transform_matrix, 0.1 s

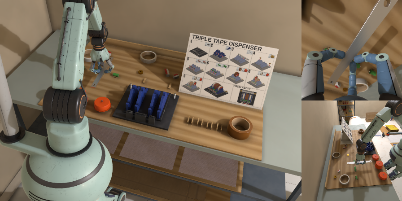R 475 131 61, 0 1 -100, -7 100 1, 20, tips 0 -26 133, 9 10 130, -11 10 129. Base. Camera -612 -478 1035, 69 21 -69, 32 -95 3
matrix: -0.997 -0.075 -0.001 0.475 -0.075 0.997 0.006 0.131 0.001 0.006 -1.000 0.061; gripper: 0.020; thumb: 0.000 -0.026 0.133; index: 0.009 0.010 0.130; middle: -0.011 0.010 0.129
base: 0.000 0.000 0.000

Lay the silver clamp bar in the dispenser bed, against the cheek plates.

matrix: -0.998 0.065 0.000 0.477 0.065 0.998 0.006 0.128 0.001 0.006 -1.000 0.062; gripper: 0.005; thumb: 0.000 -0.016 0.128; index: 0.006 0.004 0.126; middle: -0.010 0.005 0.127
